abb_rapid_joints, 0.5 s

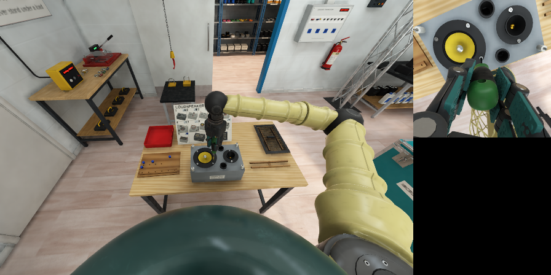R joints 81 43 101 128 -92 -99 125, 553 -84 312, -1 -2 -100, -64 -76 2, 30. Torso joints 808. Base. Head -5 48. Camera 128 -8 834, 67 -6 -74, -9 -100 0
MoveAbsJ [81.2,42.9,100.8,128.1,-91.8,-98.7,124.6], vmax, fine, tool0;
g_MoveTo 30.3;
Set_torso [807.5];
Set_base [0.0,0.0,0.0];
Set_head [-5.0,48.0];

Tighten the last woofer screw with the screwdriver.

MoveAbsJ [80.3,43.4,101.3,128.4,-92.2,-98.3,155.9], vmax, fine, tool0;
g_MoveTo 0.0;
Set_torso [809.0];
Set_head [-4.9,48.0];
